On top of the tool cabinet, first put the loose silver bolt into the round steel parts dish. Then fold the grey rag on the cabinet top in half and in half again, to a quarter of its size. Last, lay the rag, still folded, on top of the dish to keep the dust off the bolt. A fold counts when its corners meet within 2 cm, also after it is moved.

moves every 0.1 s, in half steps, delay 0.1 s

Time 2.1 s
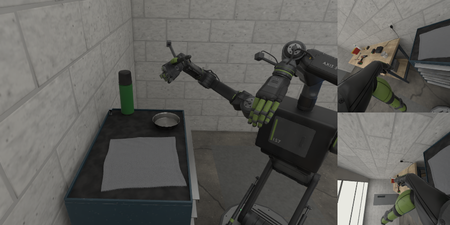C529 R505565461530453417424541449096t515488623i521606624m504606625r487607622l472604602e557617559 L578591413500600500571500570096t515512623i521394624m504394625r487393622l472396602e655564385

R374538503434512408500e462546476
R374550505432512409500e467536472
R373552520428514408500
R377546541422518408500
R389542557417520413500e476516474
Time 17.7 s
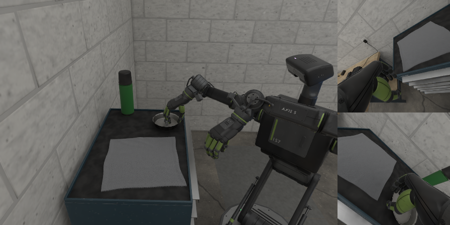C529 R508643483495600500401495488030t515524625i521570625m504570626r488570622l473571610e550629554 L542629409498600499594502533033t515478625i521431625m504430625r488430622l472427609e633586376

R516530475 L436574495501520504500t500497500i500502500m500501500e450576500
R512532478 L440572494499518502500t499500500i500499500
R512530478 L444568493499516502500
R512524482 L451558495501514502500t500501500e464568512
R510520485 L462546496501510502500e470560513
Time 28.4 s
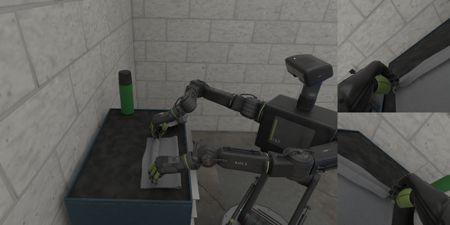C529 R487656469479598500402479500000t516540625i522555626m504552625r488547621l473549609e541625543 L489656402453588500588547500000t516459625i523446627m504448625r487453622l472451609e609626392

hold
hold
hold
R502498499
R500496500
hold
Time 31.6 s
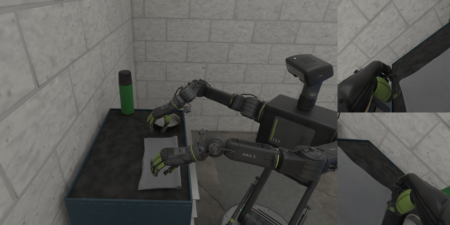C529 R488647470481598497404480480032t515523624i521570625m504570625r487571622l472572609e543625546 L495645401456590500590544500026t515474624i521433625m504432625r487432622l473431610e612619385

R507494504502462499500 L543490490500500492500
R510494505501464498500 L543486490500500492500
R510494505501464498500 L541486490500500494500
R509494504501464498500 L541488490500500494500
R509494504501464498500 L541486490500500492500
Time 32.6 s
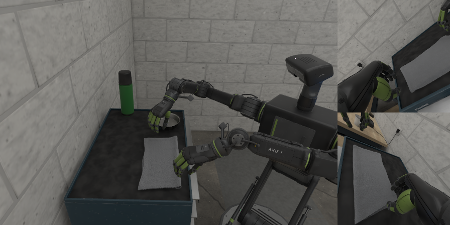C529 R491647472489599490439485423032t515523624i521570625m504570625r487571622l472573609e550630554 L516639395469595499595531501026t515474624i521433625m504432625r487432622l473431610e626609369

R509510504501464498500 L541480490500500494500
R509512504502462499500 L540482488500500494500
R509510504502462499500 L541482490500500492500
R509510504501464498500 L541480490500500492500
R509510504501464498500 L541480490500500492500
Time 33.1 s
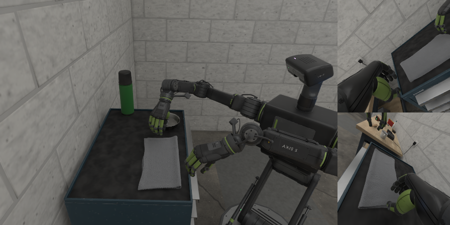C529 R493650473495599489468487406032t515523624i521570625m504570625r487571622l472573609e549630554 L527635393476597500597524501026t515474624i521433625m504432625r487432622l473431610e632605364

R509510504502464499500 L541482490500500492500
R509510504502464499500 L541482490500500492500
R509508502501466498500 L539482491500500494500e523482491
R505504503502478499500 L525488493
R504500501500492500500 L512494497499500498500
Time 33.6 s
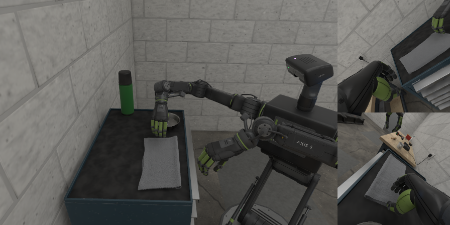C529 R495653473500599489499489401032t515523624i521570625m504570625r487571622l472573609e546628551 L537630390482598500598518501026t515474624i521433625m504432625r487432622l473431610e639601361

hold
R502498499500500500500
R502496499 L502498501
hold
hold
hold
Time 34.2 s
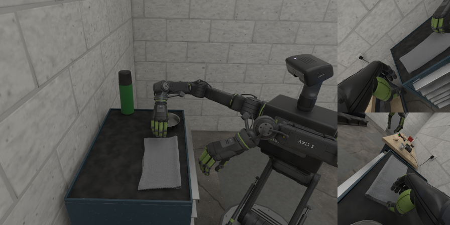C529 R495653473500599489500489401032t515523624i521570625m504570625r487571622l472573609e546628550 L537630390483599500599517501026t515474624i521433625m504432625r487432622l473431610e639600361

L502498499
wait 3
R513500473502500501500
R521502444506500500500
R524502431506500500500
R522502431506500500500
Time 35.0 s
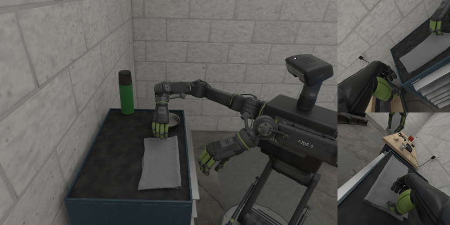C529 R497654468500600491500491400032t515523624i521570625m504570625r487571622l472573609e544627548 L537630391483599500599517501026t515474624i521433625m504432625r487432622l473431610e639600361

R524504437506500500500
R522506440504500501500
R519510449502500501500
R517514456
R514518463
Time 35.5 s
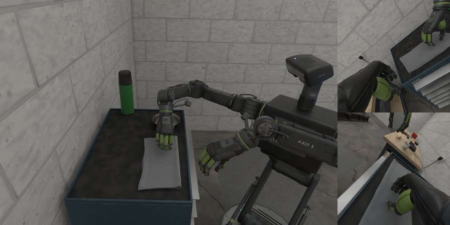C529 R502656452500600496500496400032t515523624i521570625m504570625r487571622l472573609e539624540 L537631390483599500599517501026t515474624i521433625m504432625r487432622l473431610e639600361

R511518472
R508508485
R505500495500500500500
hold
hold
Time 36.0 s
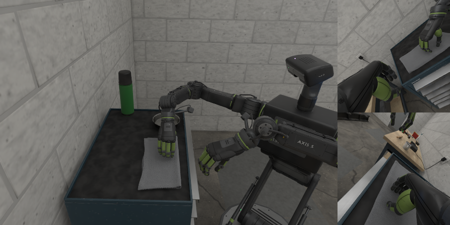C529 R504660445500600496500496400032t515523624i521570625m504570625r487571622l472573609e537624536 L537631390483599500599517501026t515474624i521433625m504432625r487432622l473431610e639600361

hold
R502498501
R502500501
hold
R504500499
R504500499
R504500499
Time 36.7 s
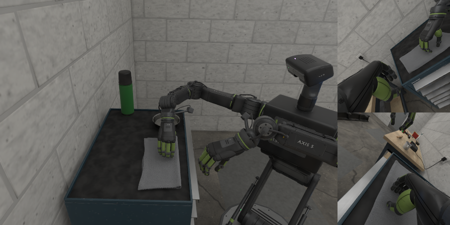C529 R504660445500600496500496400032t515523624i521570625m504570625r487571622l472573609e537624537 L537630390483599500599517501026t515474624i521433625m504432625r487432622l473431610e639600361

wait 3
R502498501
hold
R502500499
hold
R504500499
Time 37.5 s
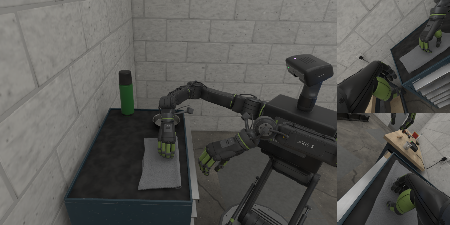C529 R504661445500600496500496400032t515523624i521570625m504570625r487571622l472573609e537624537 L537630390483599500599517501026t515474624i521433625m504432625r487432622l473431610e639600361

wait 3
R504498501
R509498502
R511498503
R513498502
R513500502
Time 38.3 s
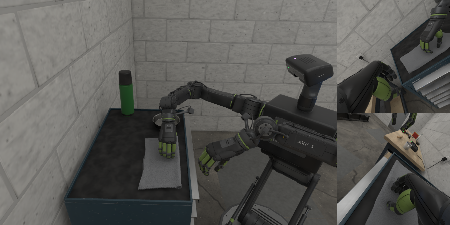C529 R505661446500600496500496400032t515523624i521570625m504570625r487571622l472573609e537624537 L537631390483599500599517501026t515474624i521433625m504432625r487432622l473431610e639600361

R513500502
R509498502
R506498500
Rt501499501
hold
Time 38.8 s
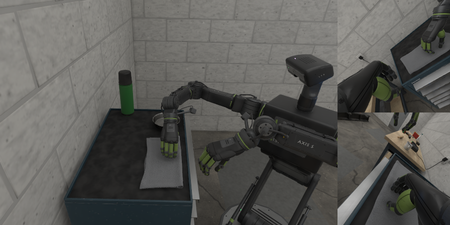C529 R507661446500600496500496400032t515523625i521570625m504570625r487571622l472573609e538624538 L537630390483599500599517501026t515474624i521433625m504432625r487432622l473431610e639600361

hold
R496470524
R488448551498502501500
R478456575494502500500
R473480589492500500500t500500499
R473494589494500500500
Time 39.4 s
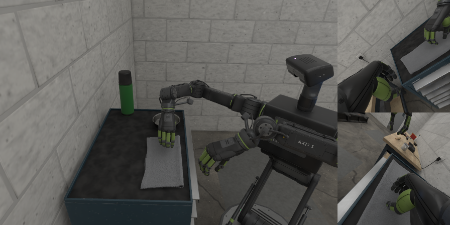C529 R503654458500600494500494400033t515523625i521570625m504570625r487571622l472573609e541625543 L537630390483599500599517501026t515474624i521433625m504432625r487432622l473431610e639600361

R476498582496500499500
R484502569496500501500
R493508556498500501500
R501506533
hold
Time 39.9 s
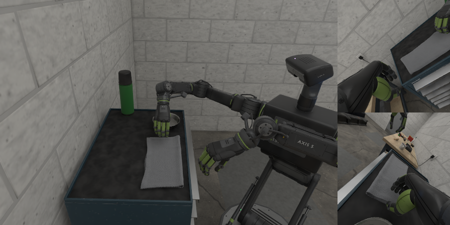C529 R498655477500599489499489401032t515523624i521570625m504570625r487571622l472573609e548630553 L537630390483599500599517501026t515474624i521433625m504432625r487432622l473431610e639600361

hold
hold
R499518498
R500534500
R502526501
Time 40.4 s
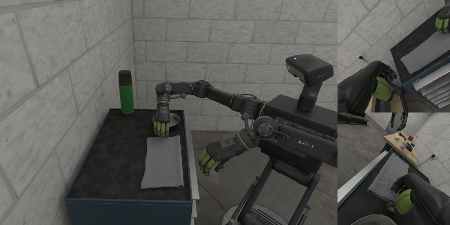C529 R497658477500600490500490400032t515523624i521570625m504570625r487571622l472573609e549630553 L537631390483599500599517501026t515474624i521433625m504432625r487432622l473431610e639600361

R502508499
L504498499
R504496499
hold
hold
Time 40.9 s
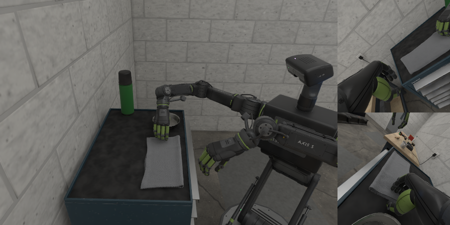C529 R497661477500599490500490401032t515523624i521570625m504570625r487571622l472573609e549630554 L537631390483599500599517501026t515474624i521433625m504432625r487432622l473431610e639600361

R502498499
R504500499
R504502499
R504504499
R502504499
R502502499
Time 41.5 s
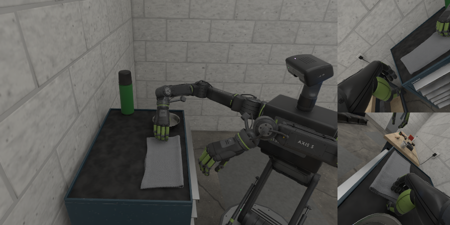C529 R497662477500599490500490401032t515523624i521570625m504570625r487571622l472573609e550630554 L537631390483599500599517501026t515474624i521433625m504432625r487432622l473431610e639600361

R504502499
R504502499
hold
R502502501i500501501
hold
Rt499500501
hold
Ri500501500m500500501
Rt499500500
Rt499506500i500494500m500495501r500495500l500495500
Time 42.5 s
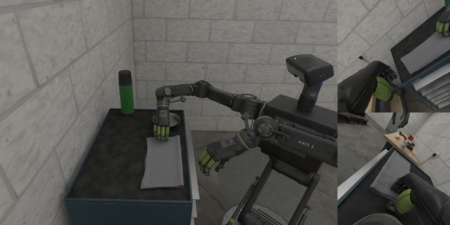C529 R497662477500599490499490401032t515524625i521570626m504570625r487571622l472573609e550630554 L537631390483599500599517501026t515474624i521433625m504432625r487432622l473431610e639600361

Rm500494500
Rt500506500i500493500m500494500r500495500l500495500
Rt500506499i500493499m500494499r500495500l500495500
Rt500506499i500493499m500494499r500495500l500495500
Rt500505500i500493500m500494500r500495500l500494500
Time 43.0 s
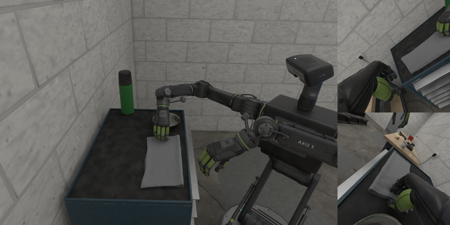C529 R497662476500599489500489401017t515531624i521563626m504563625r487564622l472565609e550630554 L537631390483599500599517501026t515474624i521433625m504432625r487432622l473431610e639600361

R502504501m500495500r500495500l501494500
Rt500504500i500494500m500495500r500495500l501494500
Rt500506500i500492499m500494500r500494500l500494500
R503504503i500491499r500494500l500495500
Ri500496498m500494499r500494500l500495500
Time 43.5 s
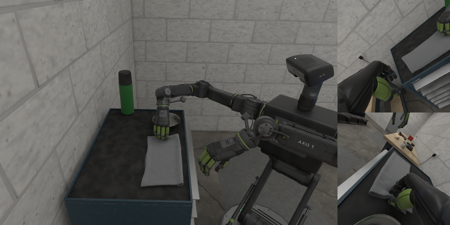C529 R497662476500599489500489401008t514534625i521557627m504557626r487556622l472556609e550630554 L537631390483599500599517501026t515474624i521433625m504432625r487432622l473431610e639600361

Rt502512496i499491497m500496498r501492500l500494500
Rt504526490i498484494m501492497
R503504503t506536483i498478491m501490495
Rt506537481i498478490m501489495r500498499
hold
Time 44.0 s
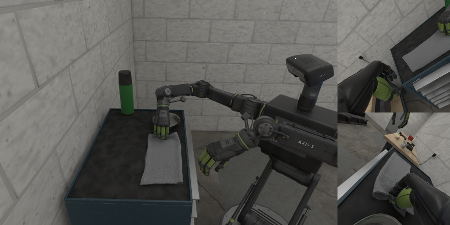C529 R497662476500599489500489401000t514539625i521553626m504554625r488548622l472549609e550630554 L537631390483599500599517501026t515474624i521433625m504432625r487432622l473431610e639600361

hold
hold
R503472480
R503446460
R504434441
R505436436t506535482
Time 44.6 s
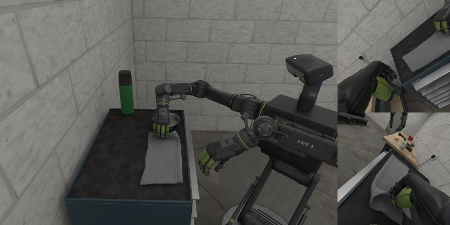C529 R497655471500599490500490401000t514540624i523553626m504554625r488547621l472549609e547629551 L537631390483599500599517501026t515474624i521433625m504432625r487432622l473431610e639600361

R505438436
R503438437
R503440437i496478490
R503440437
R505442436498498501500
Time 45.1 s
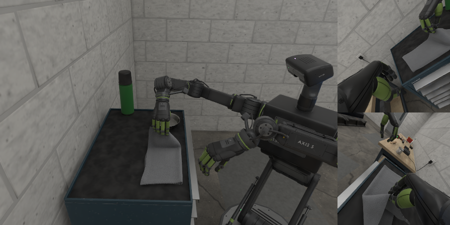C529 R498639454500599490500490401000t514540624i522553626m504554625r488547621l472549609e538623539 L537631390483599500599517501026t515474624i521433625m504432625r487432622l473431610e639600361

R504444434496498501500m500489495e478466446
R503456430494500502500
R501472425492500500500
R501504425492500500500t506536482
R502530427494500502500m502488495
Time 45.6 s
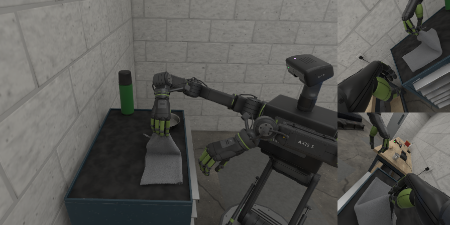C529 R498629435500599485501485401000t513541624i522552626m503554626r488547621l472549609e532616524 L537631390483599500599517501026t515474624i521433625m504432625r487432622l473431610e639600361

R502548435494502502500t507535482i497477490
R504556441494502500500
R503560445494500500500m500488494
R503560451e490518474
R503558460t507536481e494514479
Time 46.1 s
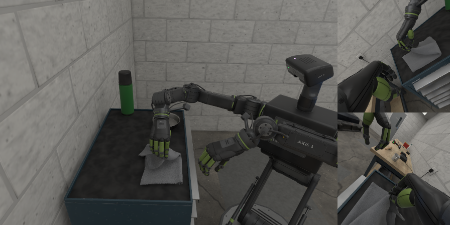C529 R498643418501598481500481402000t512541624i521552626m504554626r488547621l472549609e529619516 L537631390483599500599517501026t515474624i521433625m504432625r487432622l473431610e639600361

R503552466e495516481
R503546474i498477489m502488494e495516483
R503534480e499510490
R503520489
hold
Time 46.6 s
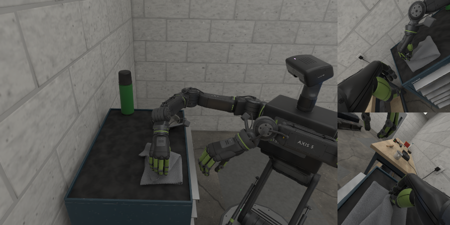C529 R498656410501598480500480402000t512541624i521553626m503554626r488547621l472549609e528623511 L537631390483599500599517501026t515474624i521433625m504432625r487432622l473431610e639600361

hold
hold
hold
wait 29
R504468515498500501500
R502440530
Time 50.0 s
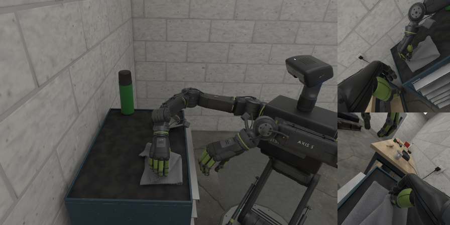C529 R498656410501598480500480402000t512541624i521553626m503554626r488547621l472549609e528623510 L537631390483599500599517501026t515474624i521433625m504432625r487432622l473431610e639601361

R503426541499502502500
R506428542
R505432546502500499500
R504438549504500499500
R505442553506500500500e508480521
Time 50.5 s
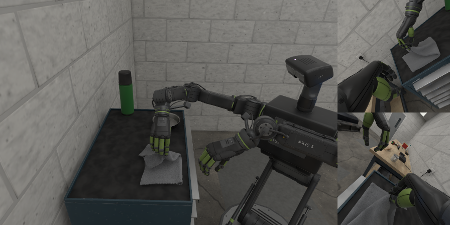C529 R498638422500598480500480402000t512541624i521553626m503554626r488547621l472549609e530619517 L537631390483599500599517501026t515474624i521433625m504432625r487432622l473431610e639601361

R506446557e509480524
R505450563504498501500e513484530
R505460567506500500500
R506472571506500498500
R506490573506500498500
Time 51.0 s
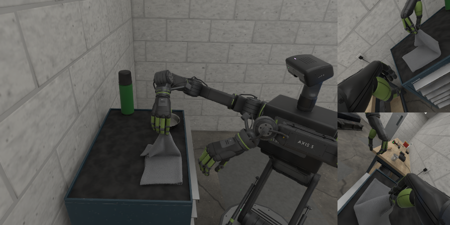C529 R498626439499599485499485401000t512541624i521553626m503554626r488547621l472549609e533615525 L537631390483599500599517501026t515474624i521433625m504432625r487432622l473431610e639600361

R507506575506500500500
R505516569506500500500
R506512542
hold
R504498499
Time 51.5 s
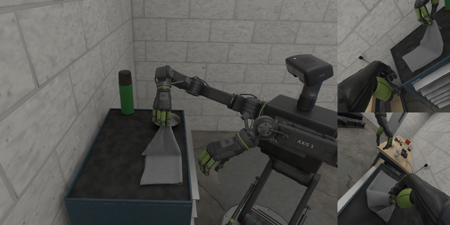C529 R499628455499599488499488401000t512541624i521553626m503554626r488547621l472549609e537619535 L537631391483599500599517501026t515474624i521433625m504432625r487432622l473431610e639600361

hold
hold
hold
hold
hold
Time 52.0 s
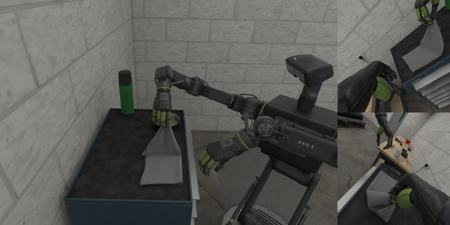C529 R499628454499599489500489401000t512541624i521553626m503554626r488547621l472549609e537619535 L537631390483599500599517501026t515474624i521433625m504432625r487432622l473431610e639600361

hold
hold
hold
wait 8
R502490470
R501484437498500499500
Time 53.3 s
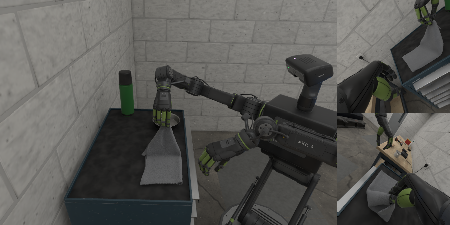C529 R499628454500599489499489401000t512541624i521553626m503554626r488547621l472549609e537619535 L537631390483599500599517501026t515474624i521433625m504432625r487432622l473431610e639600361

R502488420496498499500
R503498422
R502512427494500502500
R503524430e491498469
R505534436494500500500
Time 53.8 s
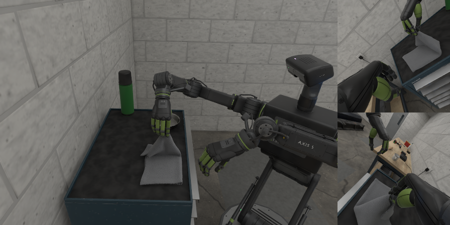C529 R498629434500599485500485401000t512541624i521553626m503554626r488547621l472549609e532616523 L537631390483599500599517501026t515474624i521433625m504432625r487432622l473431610e639600361

R505540438494500500500
R504548443494500502500
R504552447494502502500
R503556453
R505558459498500501500
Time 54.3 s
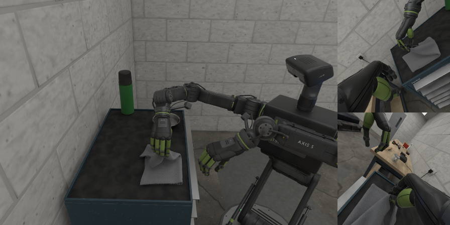C529 R499641418500598481500481402000t512541624i521553626m503554626r488547621l472549609e530618516 L537631390483599500599517501026t515474624i521433625m504432625r487432622l473431610e639600361

R505554465
R504548472e495512483
R502540477e495510483
R503532480e496512485
R503520489e497510490
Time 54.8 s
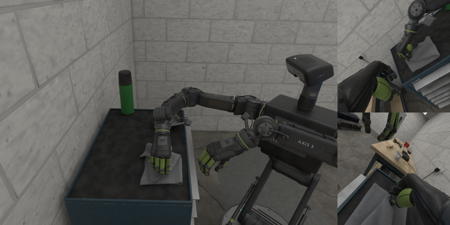C529 R499655409500598480500480402000t512541624i521553626m503554626r488547621l472549609e528622511 L537630390483599500599517501026t515474624i521433625m504432625r487432622l473431610e639600361

Re499504496
hold
hold
hold
hold
R496474507
